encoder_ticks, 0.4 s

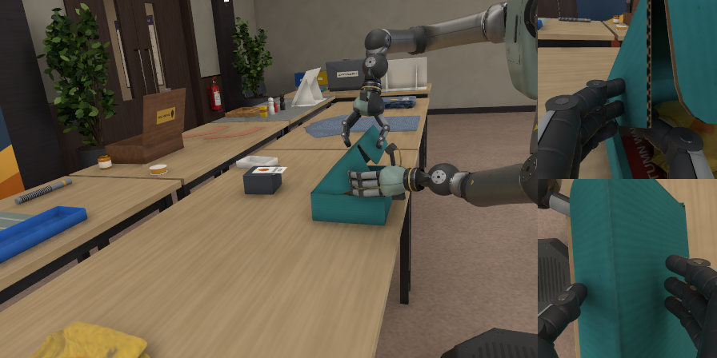R joints 83 35 -86 111 -65 -4 163, 502 -8 204, 11 44 -89, 99 -1 11, 75, tips 0 -49 145, 23 44 147, 0 44 147, -23 45 147. L joints 10 48 -75 117 53 -15 116, 501 122 128, 94 -31 -13, -31 -95 1, 0, tips 0 6 145, 23 -10 147, 0 -10 146, -23 -15 143. Torso joints 773. Base. Camera 297 1179 480, 38 -88 -30, -92 -37 -9
2995,2447,1071,3308,1304,1999,3898,75,0,-49,145,23,44,147,0,44,147,-23,45,147,2161,2589,1190,3384,2654,1873,3369,0,0,6,145,23,-10,147,0,-10,146,-23,-15,143,773,0,0,2048

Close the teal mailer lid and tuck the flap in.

2990,2436,1068,3264,1302,2028,3875,59,0,-43,146,23,44,147,0,44,147,-23,45,147,2163,2594,1189,3390,2649,1866,3366,0,0,-22,125,23,4,143,0,11,136,-23,-15,143,773,0,0,2048
